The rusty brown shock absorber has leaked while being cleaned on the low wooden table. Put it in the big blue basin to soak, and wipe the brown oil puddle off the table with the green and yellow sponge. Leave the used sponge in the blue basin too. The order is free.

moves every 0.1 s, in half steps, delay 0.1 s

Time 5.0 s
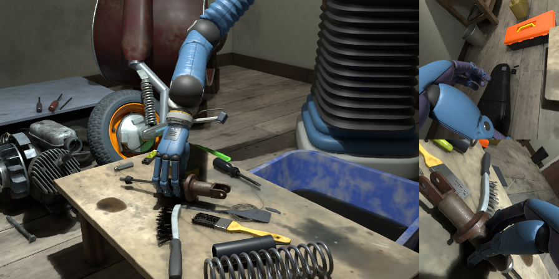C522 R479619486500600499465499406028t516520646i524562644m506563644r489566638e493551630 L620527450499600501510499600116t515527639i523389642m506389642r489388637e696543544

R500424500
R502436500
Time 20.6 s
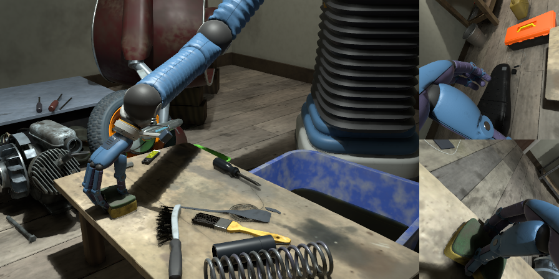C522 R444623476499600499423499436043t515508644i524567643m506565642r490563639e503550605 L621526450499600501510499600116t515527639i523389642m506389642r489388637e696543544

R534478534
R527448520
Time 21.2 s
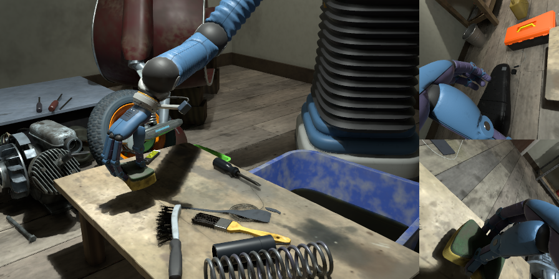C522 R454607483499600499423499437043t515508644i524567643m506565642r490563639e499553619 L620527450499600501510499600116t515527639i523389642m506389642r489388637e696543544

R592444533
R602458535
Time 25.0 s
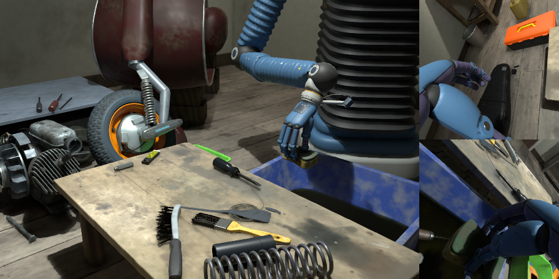C522 R565629547499600500423499436043t515508644i524567643m506565642r490563639e534579674 L620526450499600501510499600116t515527639i523389642m506389642r489388637e696543544

R523596518e525508512
R517598513e524508506
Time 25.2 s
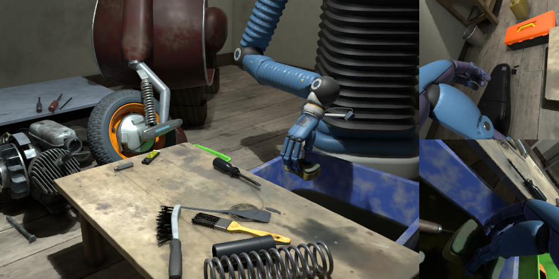C522 R568643549499600500423499436043t515508644i524567643m506565642r490563639e538580677 L620527450499600501510499600116t515527639i523389642m506389642r489388637e696543544

R509600511e522508500
R503600508e522508496
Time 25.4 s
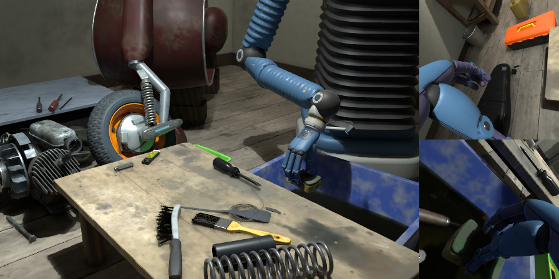C522 R569651550499600500423499436043t515508644i524567643m506565642r490563639e539580677 L620527450499600501510499600116t515527639i523389642m506389642r489388637e696543544

R502596504e521508489
R498586500e519508483
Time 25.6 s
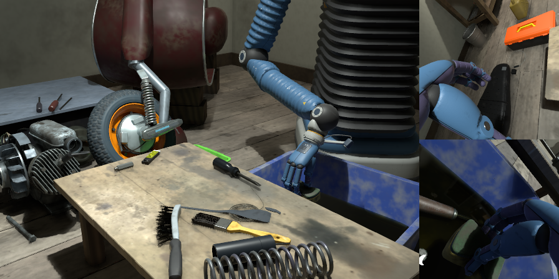C522 R570665550499600500423499436043t515508644i524567643m506565642r490563639e542582676 L620527450499600501510499600116t515527639i523389642m506389642r489388637e696543544

R498572500e517508483
R500550500e513506487
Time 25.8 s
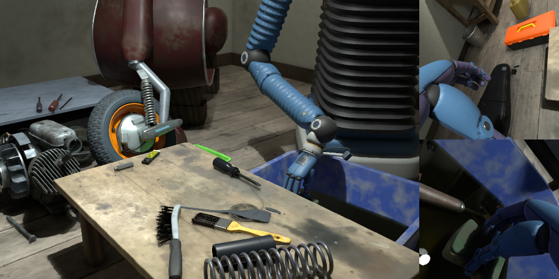C522 R569671550499600500423500436043t515508644i524567643m506565642r490563639e543582675 L620527450499600501510499600116t515527639i523389642m506389642r489388637e696543544

R500530500
R500514500
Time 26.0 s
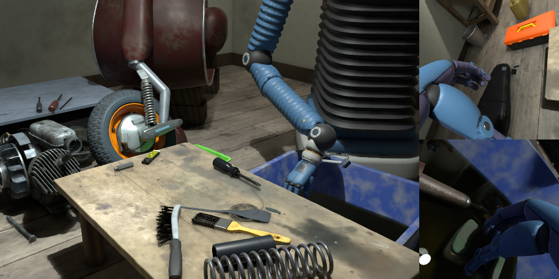C522 R569676550499600500423499436043t515508644i524567643m506565642r490563639e545583674 L620527450499600501510499600116t515527639i523389642m506389642r489388637e696543544

hold
hold
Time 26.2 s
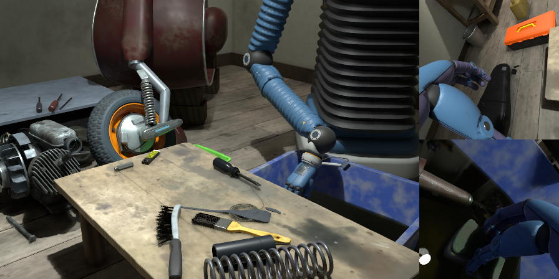C522 R569678550499600500423499436043t515508644i524567643m506565642r490563639e545583674 L620527450499600501510499600116t515527639i523389642m506389642r489388637e696543544

hold
hold
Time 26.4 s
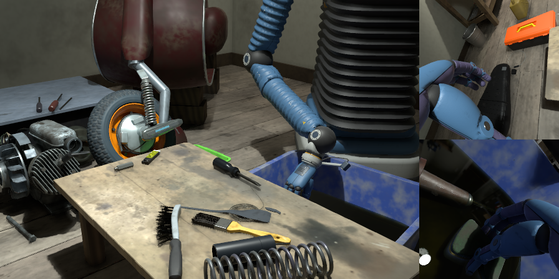C522 R569678550499600500423499436043t515508644i524567643m506565642r490563639e545583674 L620527450499600501510499600116t515527639i523389642m506389642r489388637e696543544

hold
R498496500
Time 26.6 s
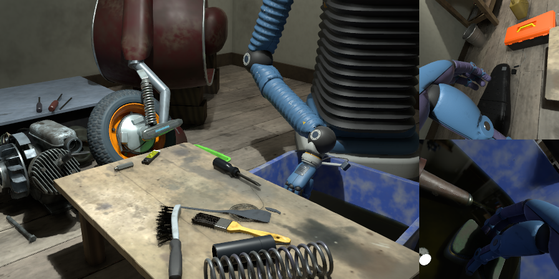C522 R569678550499600500423499436043t515508644i524567643m506565642r490563639e545583674 L620527450499600501510499600116t515527639i523389642m506389642r489388637e696543544

hold
hold
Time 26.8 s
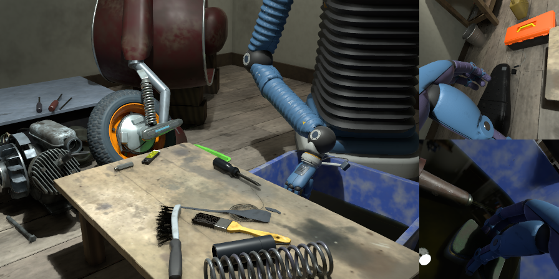C522 R569678550499600500423499436043t515508644i524567643m506565642r490563639e545583674 L620527450499600501510499600116t515527639i523389642m506389642r489388637e696543544

hold
Rt500501501i499500500m500501500r500501499
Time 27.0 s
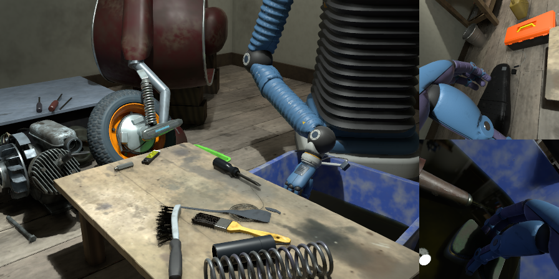C522 R569678550499600500423499436043t515508644i524567643m506565642r490563639e545583674 L620527450499600501510499600116t515527639i523389642m506389642r489388637e696543544

Rt500491502i500513501m500514501r500514501
R500492500t500483500i500526500m500525501r500527500
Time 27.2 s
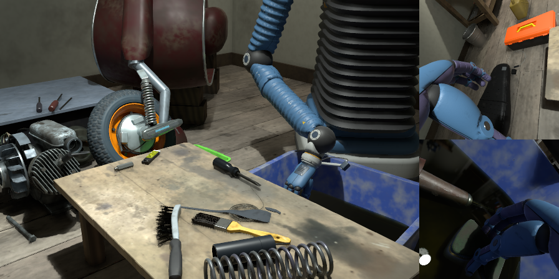C522 R569678550499600500423499436052t515503644i523571643m506570643r490568639e545583674 L620527450499600501510499600116t515527639i523389642m506389642r489388637e696543544

R500490498t500481497i500528499m500529499r500531499
R500482500t500483495m500521498r500522498
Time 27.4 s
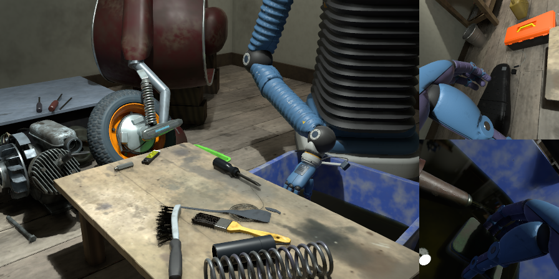C522 R569677550499600500423499436075t515495645i524586643m506584644r490584639e545583674 L620527450499600501510499600116t515527639i523389642m506389642r489388637e696543544

R502472500t500490497m500510499
R502452500t500496499
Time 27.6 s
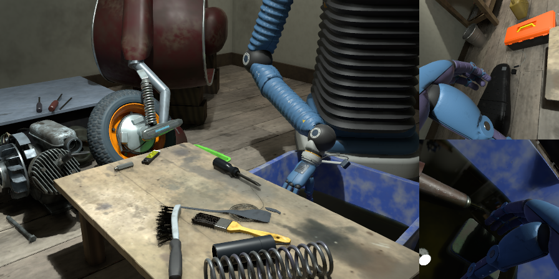C522 R569675550499600500423499436101t515483641i523599642m506599642r490599638e545583675 L620527450499600501510499600116t515527639i523389642m506389642r489388637e696543544

R500432498e485494507
R500414500e479492509
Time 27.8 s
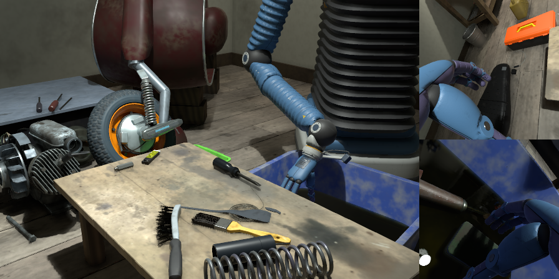C522 R569670550500600500423499436101t515483642i523599642m506599642r490600638e544582675 L620527450499600501510499600116t515527639i523389642m506389642r489388637e696543544

R502404500t500501499e481492509
R502398500e483494507
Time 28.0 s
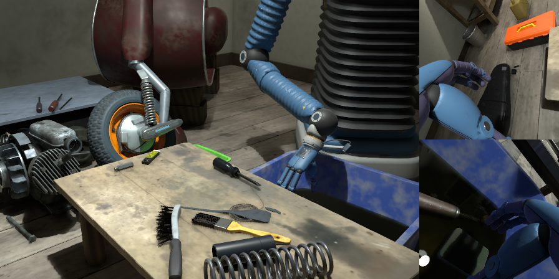C522 R570661550499600499423499436102t515482641i523599642m506599642r490600638e542581676 L620527450499600501510499600116t515527639i523389642m506389642r489388637e696543544

R500396500e484494503
R500398500e484496499
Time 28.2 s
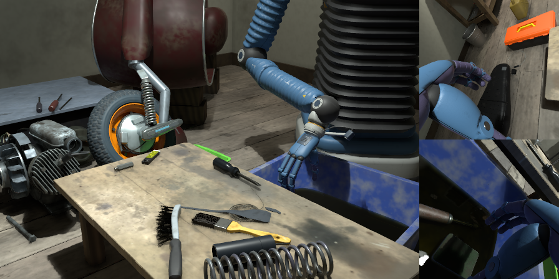C522 R569650550499600499423499437100t515484641i523599642m506599642r490600638e540581678 L620527450499600501510499600116t515527639i523389642m506389642r489388637e696543544

R502402500e486496495
R500410502e490498495
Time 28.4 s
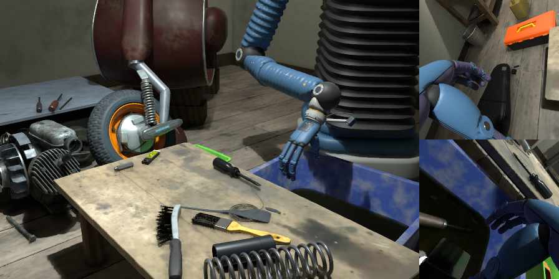C522 R570637550500600499423499436100t515484641i523599642m506599642r490600638e537580678 L620527450499600501510499600116t515527639i523389642m506389642r489388637e696543544

R500422502e492498493
R500444502e494500494
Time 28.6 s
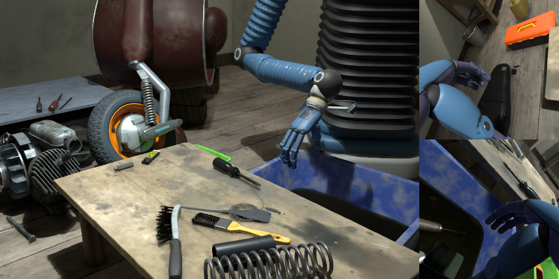C522 R569630550499600499423499437100t515484641i523599642m506599642r490600638e537579678 L620527450499600501510499600116t515527639i523389642m506389642r489388637e696543544

R500464500e497500492
R502482500
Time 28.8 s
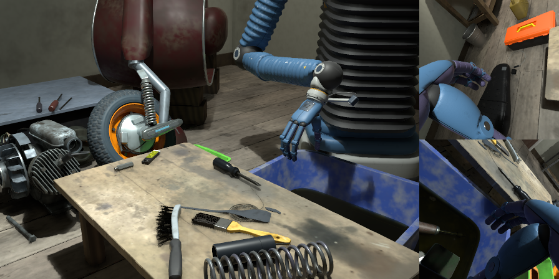C522 R569625550500600499423499436100t515484641i523599642m506599642r490600638e536579678 L620527450499600501510499600116t515527639i523389642m506389642r489388637e696543544

hold
hold
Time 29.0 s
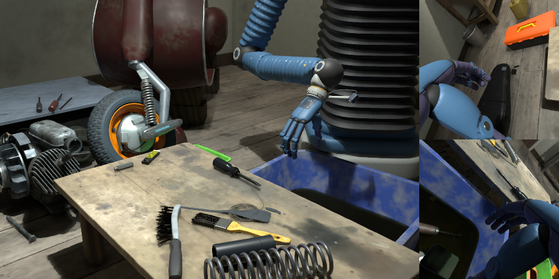C522 R569624550499600500423499437100t515484641i523599642m506599642r490600638e536579677 L620527450499600501510499600116t515527639i523389642m506389642r489388637e696543544

hold
R500496500
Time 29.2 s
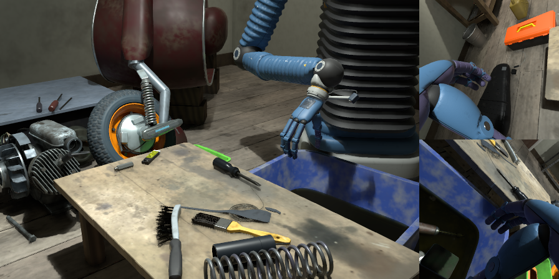C522 R570624550499600500423499436100t515484641i523599642m506599642r490600638e536579677 L620527450499600501510499600116t515527639i523389642m506389642r489388637e696543544

hold
hold
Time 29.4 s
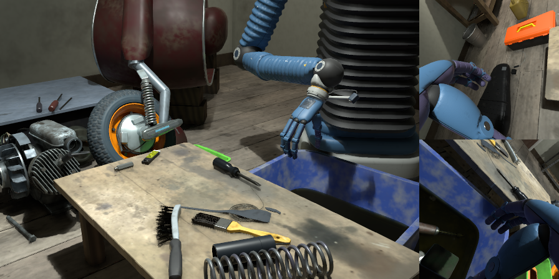C522 R569624550499600500423499436100t515484641i523599642m506599642r490600638e536579677 L620527450499600501510499600116t515527639i523389642m506389642r489388637e696543544

hold
hold
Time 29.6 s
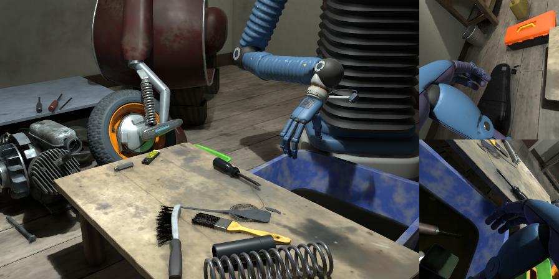C522 R569624550499600500423499436100t515484641i523599642m506599642r490600638e536579677 L620527450499600501510499600116t515527639i523389642m506389642r489388637e696543544

hold
hold
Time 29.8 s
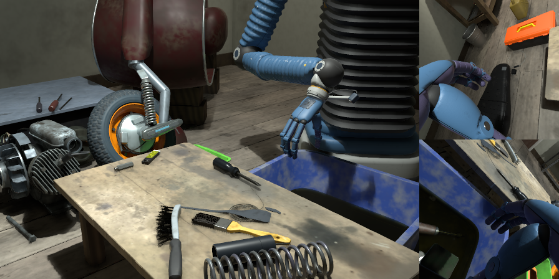C522 R569624550499600500423499436100t515484641i523599642m506599642r490600638e536579677 L620527450499600501510499600116t515527639i523389642m506389642r489388637e696543544

hold
hold
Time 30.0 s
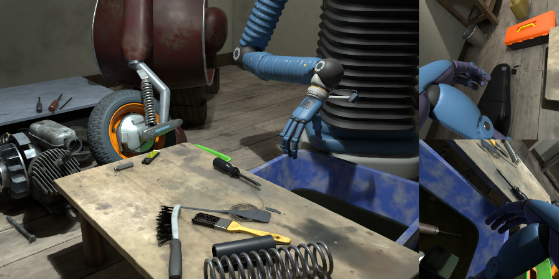C522 R569624550499600500423499436100t515484641i523599642m506599642r490600638e536579677 L620527450499600501510499600116t515527639i523389642m506389642r489388637e696543544

hold
hold
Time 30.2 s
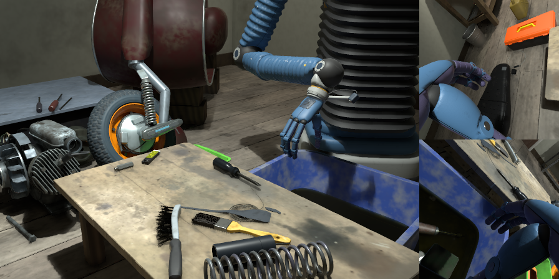C522 R569624550499600500423499436100t515484641i523599642m506599642r490600638e536579677 L620527450499600501510499600116t515527639i523389642m506389642r489388637e696543544

hold
hold
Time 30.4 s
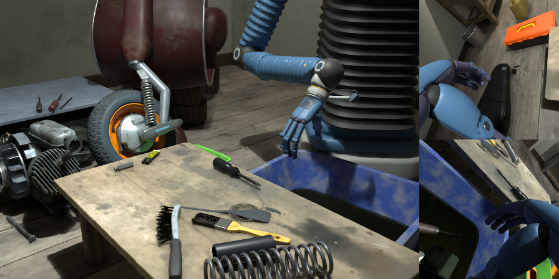C522 R569624550499600500423499436100t515484641i523599642m506599642r490600638e536579677 L620527450499600501510499600116t515527639i523389642m506389642r489388637e696543544

done
